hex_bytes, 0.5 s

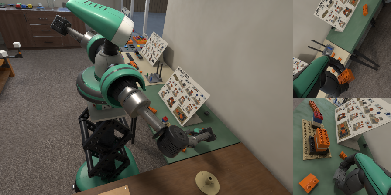R 398 843 685, 0 100 0, 13 0 99, 26, tips 15 25 124, 23 66 125, 6 66 125, -10 42 57, -22 41 51. L -221 751 1299, -3 98 21, -100 -3 0, 26, tips 14 -25 124, 24 -66 125, 6 -66 125, -10 -43 56, -22 -42 51. Base. Camera 884, 7 60 79, 99 -11 0

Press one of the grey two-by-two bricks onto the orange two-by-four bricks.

94E86F58A7F780E512E2E8008008008008008008008008008028097F3800800800800800800800800800E36810800800800800800800800800800800800800800800800800800
